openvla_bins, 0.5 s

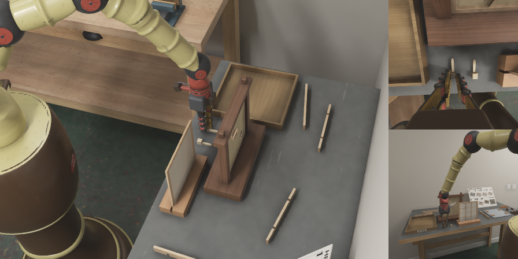R 35 -13 1739, 9 64 77, -35 74 -57, 13. Camera 1355, -9 -63 -77

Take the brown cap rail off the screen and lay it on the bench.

128 129 130 128 128 128 45
